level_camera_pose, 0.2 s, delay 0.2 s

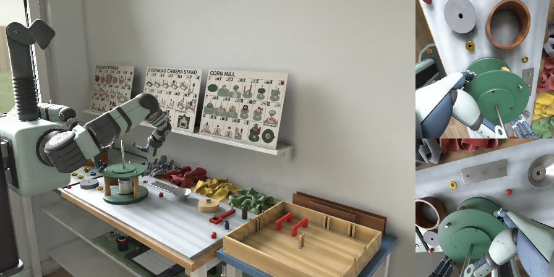R -317 479 1490, -91 34 22, 32 94 -13, 81, tips 13 -31 89, 17 106 92, 3 110 91, -11 108 90. L -432 480 1507, 96 28 -1, 28 -96 5, 81, tips 12 31 89, 17 -108 91, 3 -111 91, -11 -108 90. Base. Camera 657, 0 25 97, 100 1 0
R421620622409534522532594487081t500500500i500500500m500500500r500500500 L392620627596528499528404505081t500500500i500500500m500500500r500500500 B500500500

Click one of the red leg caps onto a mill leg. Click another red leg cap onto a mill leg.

R428621622409535522532594487081i501503498r500502498 L384621628596528498528404505081i501498499m500501500r500498498
